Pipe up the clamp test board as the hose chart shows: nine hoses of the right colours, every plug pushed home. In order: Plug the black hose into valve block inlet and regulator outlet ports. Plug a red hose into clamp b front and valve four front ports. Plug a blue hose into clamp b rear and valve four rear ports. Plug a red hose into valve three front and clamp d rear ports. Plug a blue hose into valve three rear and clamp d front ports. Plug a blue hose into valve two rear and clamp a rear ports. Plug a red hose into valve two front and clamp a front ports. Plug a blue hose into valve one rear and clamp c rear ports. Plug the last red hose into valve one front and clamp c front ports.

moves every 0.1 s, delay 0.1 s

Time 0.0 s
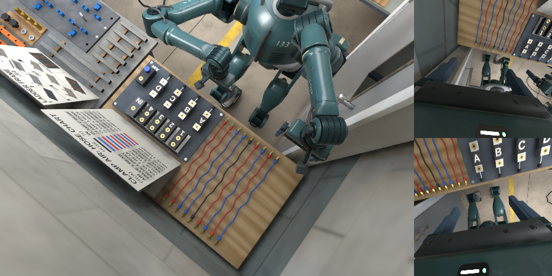C578 R509745351500600498421501561110e454710396 L567697287501600503420499560110e569660358

hold
B500498500
B501495500
B502489500
B504483500
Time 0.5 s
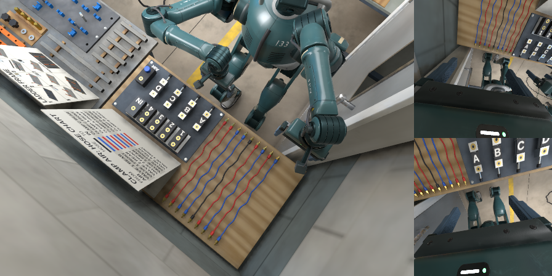C578 R508745351499600498421500561110e453710397 L566697287501600503420499560110e569660359

B505478500
B505474500
B505470500
B506466500
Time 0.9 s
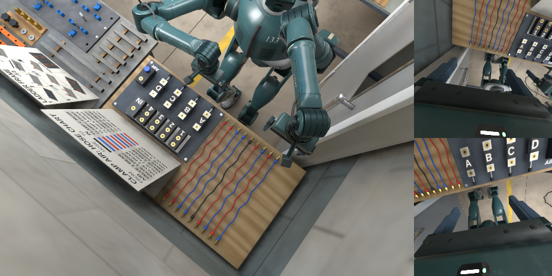C578 R499745355499600499421500561110e445710400 L557697291501600503420499560110e561660362

B507464500
B508463501
B508464501
B507465500
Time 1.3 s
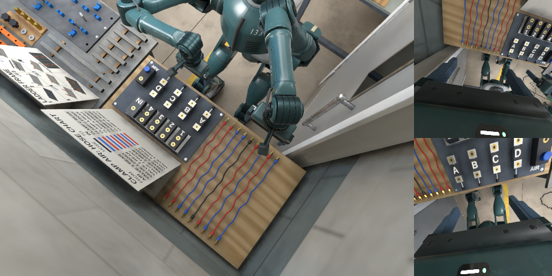C578 R485745362500600498420501561110e431710407 L543697298501600503420499560110e547660369

B506466500
B506467500
B506470500
B505474500
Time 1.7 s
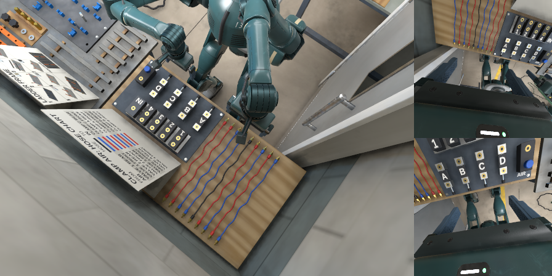C578 R472745369500600498421501561110e418710414 L530697305501600503420499560110e533660376

B504479500
B503484500
B502490500
hold
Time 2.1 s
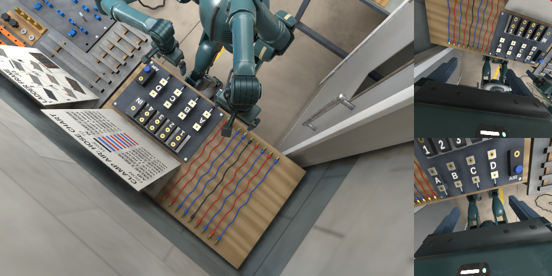C578 R464745373500600498421501561110e409711418 L522697309501600503420499560110e525660380

hold
hold
hold
hold
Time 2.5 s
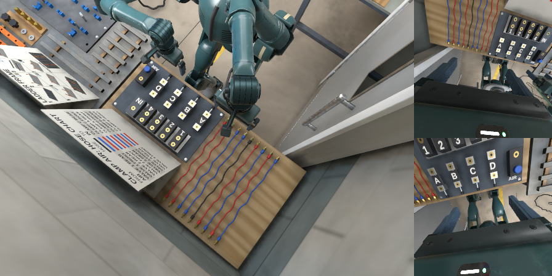C578 R464745373500600499420501561110e408711418 L522697309501600503420499560110e524660380

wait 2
R500499500 L500499500
R500494500e500494500 L500494500e500494500
R500486500e500486500 L500486500e500485500
R500478500e500479500 L500478500e500479500
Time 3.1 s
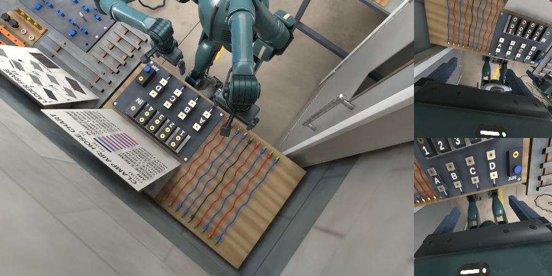C578 R463744373500600499421501561110e408710418 L522696309501600503420499560110e524659380

R500474500e501476500 L500474500e501478499
R500475500e501477500 L500475500e501479499
R500477500e500478500 L500477500e500479499
R500479500e500479500 L500479500e500479500
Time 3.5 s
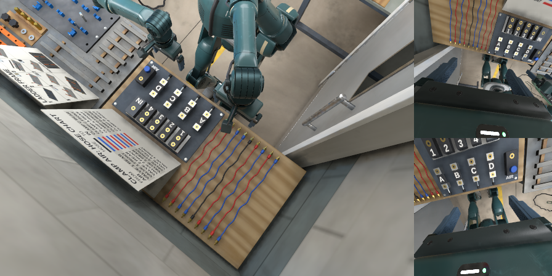C578 R463734373500600498420501561110e409700418 L522686309501600503420499560110e524650380

R500480500e500479500 L500480500e500479500
R500480500e500480500 L500480500e500479500
R500481500e500480500 L500481500e499479501
R500487500e499483500 L500487500e498481502
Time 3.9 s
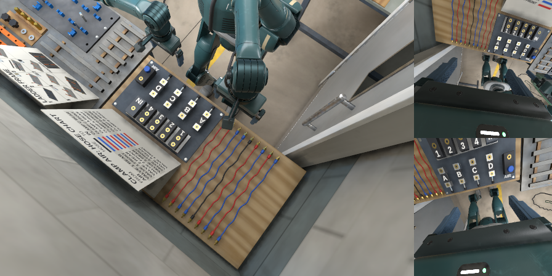C578 R464725373500600499420501561110e409691418 L522677309501600503420499560110e524641380

R500495500 L500495500
hold
hold
hold
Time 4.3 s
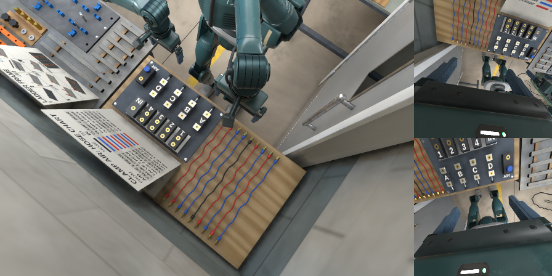C578 R464722373500600499421501561110e408687418 L522674309501600503420499560110e524637380

hold
L500499500
L499500498499501501500
L495502493497504502500
L491503486495508503500
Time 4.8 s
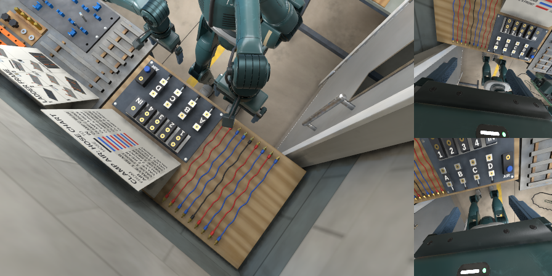C578 R464721373500600498421501561110e408687418 L522674308501600502420499560110e524637380

L486505478492512504500
L481506471489515506500e496503491
L476506465486519507500
L472505459482521507500
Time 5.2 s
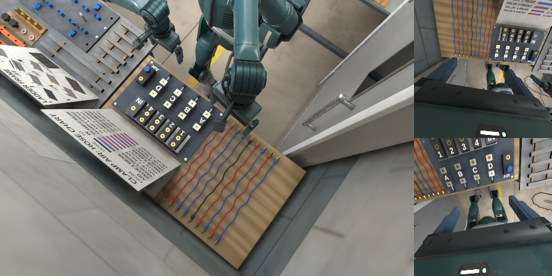C578 R464721373500600498420501561110e408687418 L516676299494599492431502572110e523637378

L469504454479523508500e495507487
L466500450475523507500
L465497446472523506500
L465494445469522505500e495509483
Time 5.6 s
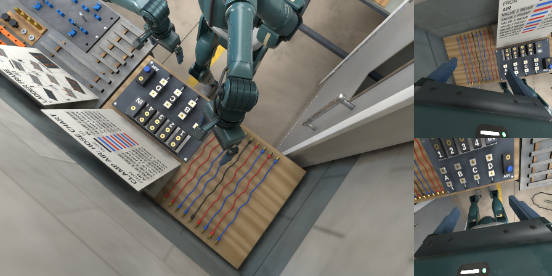C578 R464722373500600498420501561110e408687418 L504677279478592467457521588110e522640372

L468490443467520503500
L471487443465517500500e493512482
L478484445464512498500
L486483446463507496500e494513483
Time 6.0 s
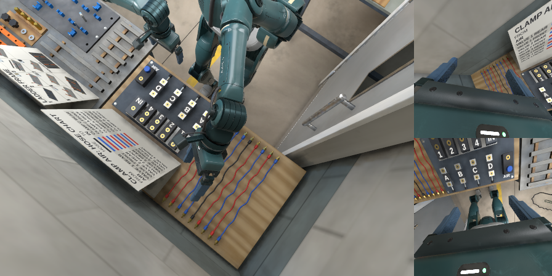C578 R464721373499600498421501561110e408687418 L490673254462569439482559578110e520644363

L494482449464503494500
L502485453466498492500e495515483
L511487457469493490500
L519491462472488487500
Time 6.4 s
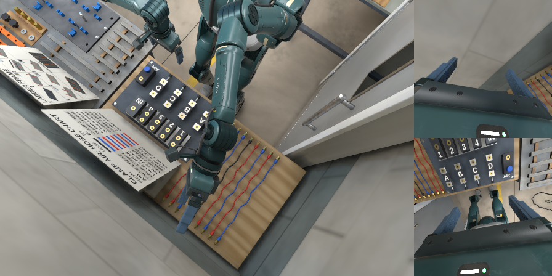C578 R464721373499600498420501561110e408687418 L488665231465531412495594535110e518652354

L525494467476484486500
L530500473481482485500e495517485
L532503478486481485500
L533507484490481486500e498514488
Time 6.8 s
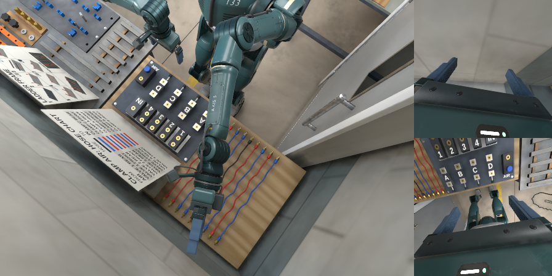C578 R464721373500600498421501561110e408687418 L499663219491506401513599505110e518658347

L533510489494481487500
L529512493497483488500e496514492
L527512496499485489500
L523512499500487491500
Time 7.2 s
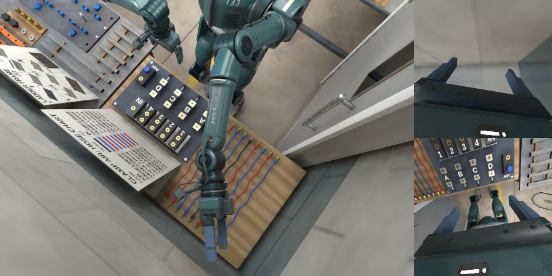C578 R464721373500600498421501561110e408687418 L511666215515499401528596503110e517662344

L518509500500489493500
L512507500501493495500
L507504500501496498500
hold
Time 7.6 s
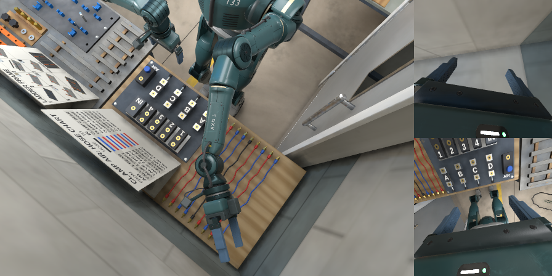C578 R464721373500600498420501561110e408687418 L519670215530497405538592509110e517665342

hold
hold
L502501499499499498500e495507500
L506501498498498496500
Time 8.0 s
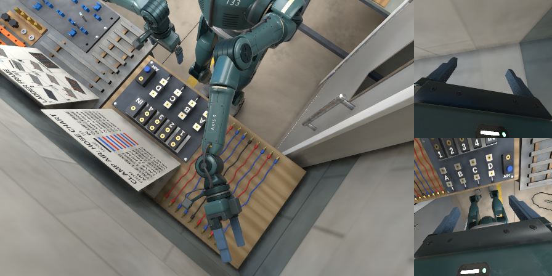C578 R464721373500600498421501561110e408687418 L520671215531497405538592510110e517665342

L511500497497496494500
L517497496495493492495
L521498495493491489500
L522497495492490488494
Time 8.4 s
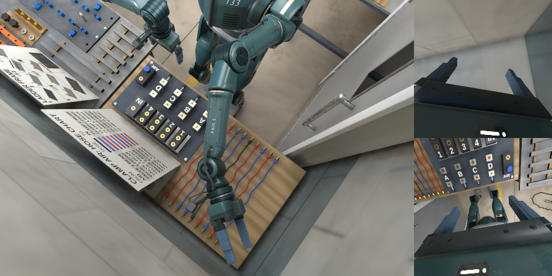C578 R464721373500600498421501561110e408687418 L524670214536490407545589509109e515669340

L520497496492491487500
L517495498492492486497
L512495499491492486500
L508495500491493486500
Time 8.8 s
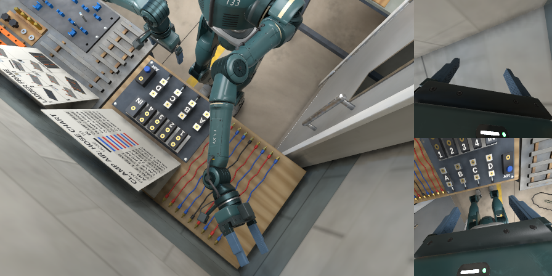C578 R464721373500600498420501561110e408687418 L533669213545472415561579506100e516678335

L504497501491494485500
L500497503491495485496
L495498504491496485500
L491499505491497485497
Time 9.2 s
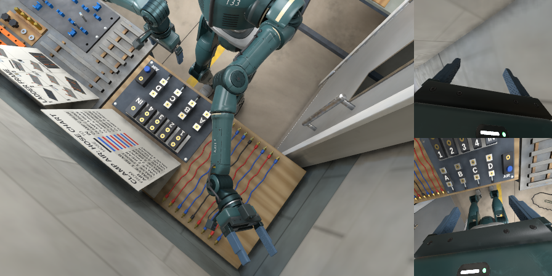C578 R464721373500600498420501561110e408687418 L534667214544452424576565503096e517687331

L488502506490498485500
L484504507490499485500
L480506508491500484500
L477508509491501484496
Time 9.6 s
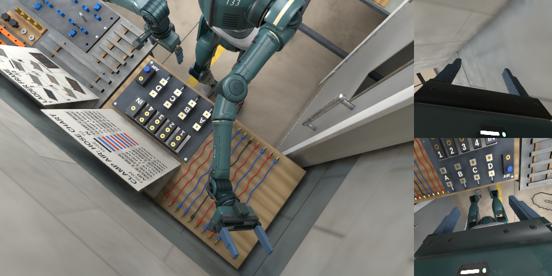C578 R464721373500600498420501561110e408687418 L528667216533434433589546499093e518696328

L474511510491502484500
L472514511491502484497
L472514512491503484500
L475512513491503485500
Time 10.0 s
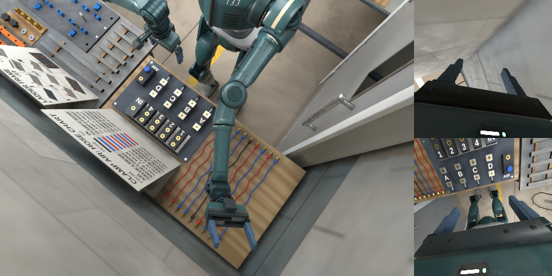C578 R464721373500600498420501561110e408687418 L517672220514420441597523492086e520706327

L484504513490502486500
L494496511489500486497
L501490510488499486500
L504488510488499486500
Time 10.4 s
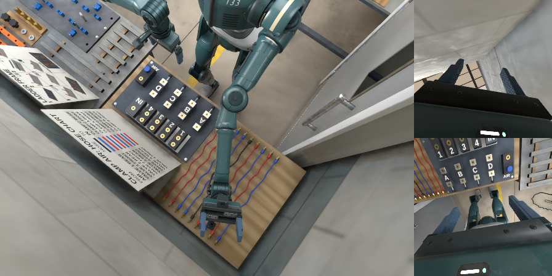C578 R463721373500600498420501561110e408687418 L509675226494412453599500488083e523712326

L503488510488499486500
L501491510489499486497
L498495511489500486507
L496497512489500486500
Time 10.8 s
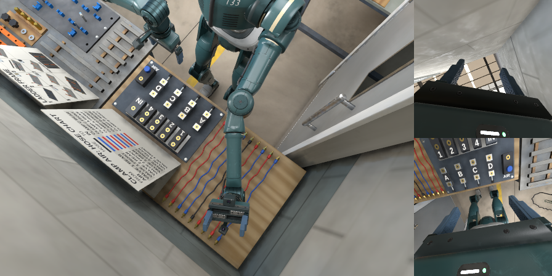C578 R464721373500600498420501561110e408687418 L510670230475409468597477492080e528713323

L495500512490501485500
L494502512490501485496
L492505512490502485500
L490508512491502484495
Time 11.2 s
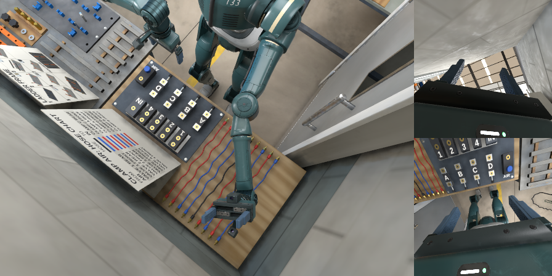C578 R464721373500600498421501561110e408687418 L508671235455413481589455496080e533714321

L490512511492503484500
L490514512492503484500
L491517512493503484500
L491520512493504483497
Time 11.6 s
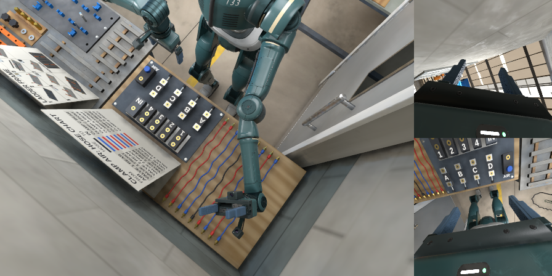C578 R464721373500600498421501561110e408687418 L503676240435424493576435499075e537716319

L492522511494504483500
L493520510495504485500
L495513507497503490500
hold
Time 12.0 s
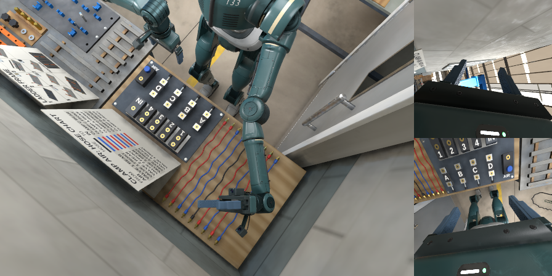C578 R464721373500600498420501561110e408687418 L500685245419441503559419502072e540718319

hold
hold
L498512504498502493503
L497524508496504486497
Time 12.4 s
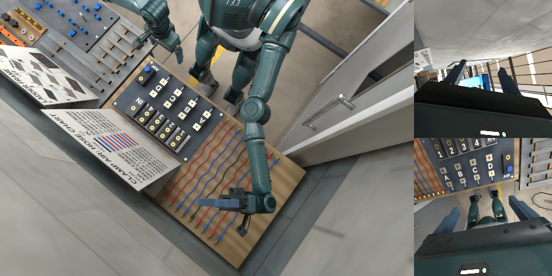C578 R464721373500600498421501561110e408687418 L499686246417445504556417502072e541718318

L497532511496505483500
L497534511497505483493
L498536511498505483500
L501535511498506483500
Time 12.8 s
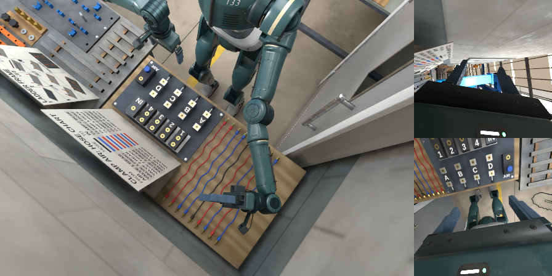C578 R464721373500600498420501561110e408687418 L498701250406468513533406503067e545721318

L504537512499506483500
L506537512499506483497
L508539512500506483500
L508538511500506482500
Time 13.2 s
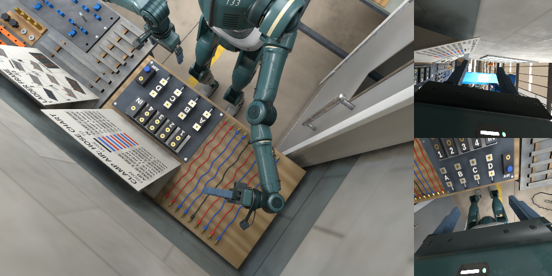C578 R464721373500600498420501561110e408687418 L500715255403489520512401502064e547724318

L505534512499507483500
L499525514497508484497
L492517517495509485500
L487508519494509486500e492502502
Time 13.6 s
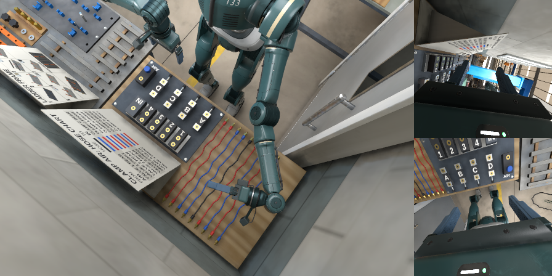C578 R464721373500600499420501561110e408687418 L502729260405513530487401503061e550726318

L486505520493510487500e498504502
L488506520493510487496e503505501
L490510520494510486500e506504500
L491513520495510486500e506503499
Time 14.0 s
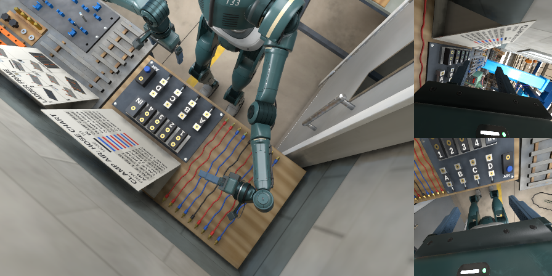C578 R464721373500600499420501561110e408687418 L496733269417538541466407517057e549728319

L492515521495511486500e507503499
L494515521495510486497e507502499
R500499500 L497516520496510486507e508501499
L500518521496510486500e509500499
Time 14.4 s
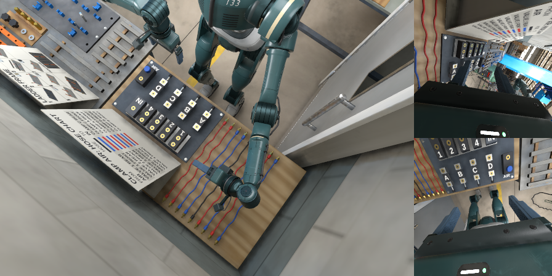C578 R463721373500600499421501561110e408687418 L494739276432555548452417528054e551729319

L504521520497510485500e511501498
L508522519497509485497e512499498
L511523517497509485507e513498498
L513522517498509485500e513495497
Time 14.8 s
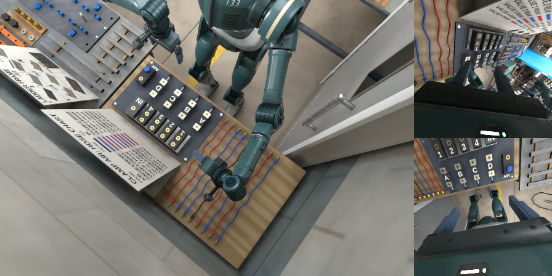C578 R463721373500600499421501561110e408687418 L495747285453570554440430539051e556729318

L517523517499508484500e514496497
L520523517499508483497e515495497
L522524517499507483507e515495498
L524524516500507484500e513494498
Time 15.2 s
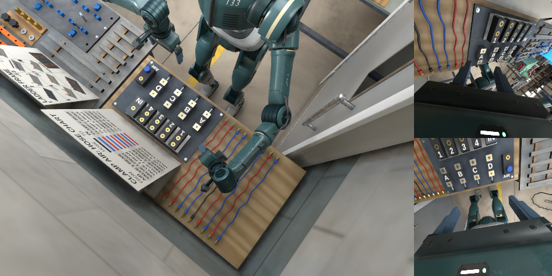C578 R463721373500600498421501561110e408687418 L504758293481580556430449550048e563727317

L528522514501507484500e513491498
L532521512501506483497e513490497
L534519511501505482507e513488497
L536518511502505482500e512487497
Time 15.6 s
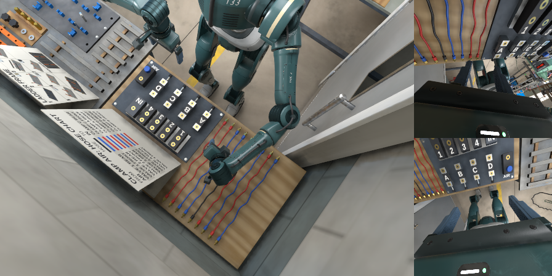C578 R464721373500600498420501561110e408686418 L514766299503581558425464555045e568724317

L538516512503505483500e513488497
L540515514503504483496e514489498
L543513514503503482500e515489499
L545511512503502483497e514487499
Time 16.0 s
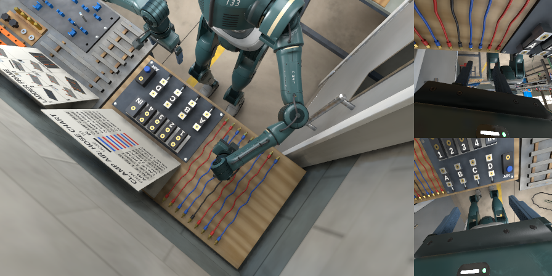C578 R463721373500600499421501561110e408687418 L530773304528575560422481559043e574719316

L542510510504502484500e512489500
L535508508503502487500e507492500
L525505506502501490500
L515502504501500494500e502496500
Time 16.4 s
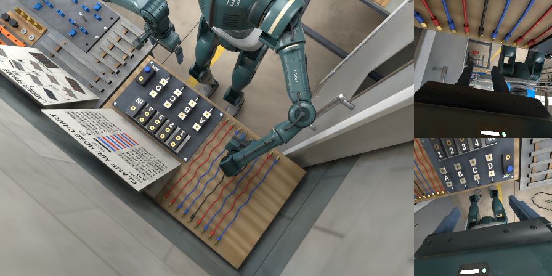C578 R464721373500600499420501561110e408687418 L548777309546563563421496561040e579715316

L507502502501500497500
hold
hold
hold
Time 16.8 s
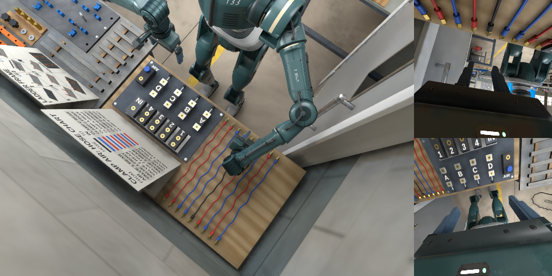C578 R464721373500600499420501561110e408686418 L552777311549559564421500561040e579714316

L500502500500501500503
L500506501500501500495e497499499
L501513501e494498498
L501519500500500500488
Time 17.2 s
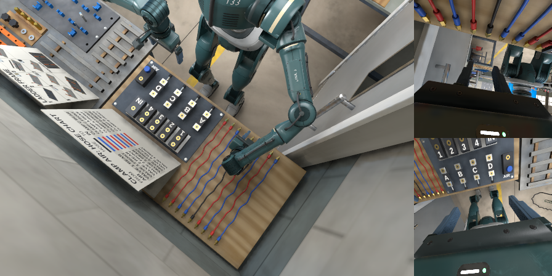C578 R463721373500600498421501561110e408687418 L552780311550559563421500562035e578713315

L501523501e492506500
L501525503500500500497
L501524502
L500522500
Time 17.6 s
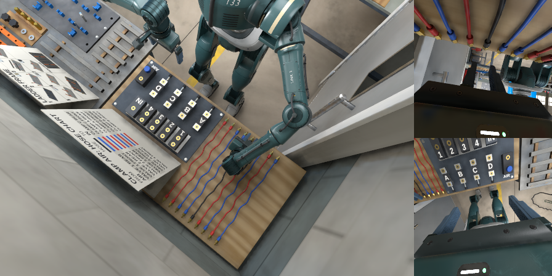C578 R463721373500600498421501561110e408687418 L552789312550559563421500562027e575716315

L500517499
L500510499
L500505500
L500502500499500501503
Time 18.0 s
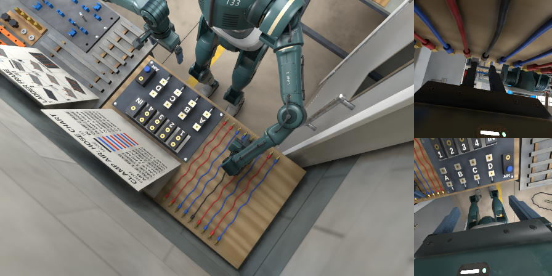C578 R463721373500600498420501561110e408687418 L553795311550559563421500562027e573720316

hold
L500499500500500500496
hold
hold
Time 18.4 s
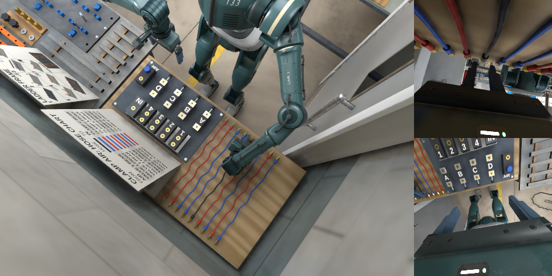C578 R464721373500600498420501561110e408687418 L553795311550560563421500562026e573720316

hold
L500501499
hold
L500502500500500500503
L500504500
L500505499500500500495
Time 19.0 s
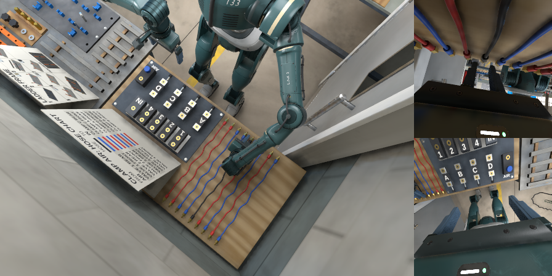C578 R463721373500600498421501561110e408687418 L552796311550560563421500562029e572721316

L500506499
L500506499
L499506500
L499504500
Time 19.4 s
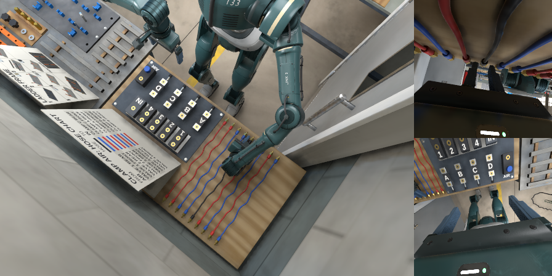C578 R463721373500600498421501561110e408687418 L552798311550559563421500562024e571722316

L500503499
hold
hold
hold
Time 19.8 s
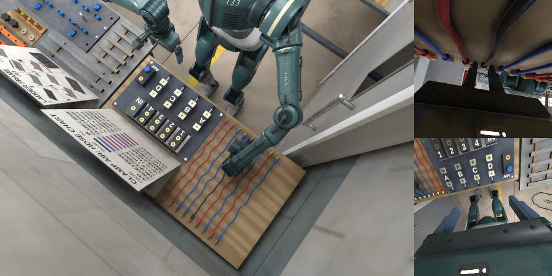C578 R463721373500600498421501561110e408687418 L552800310550560563421500562024e570723316

L500500500500499500476
hold
L500500500500500500500
hold
hold
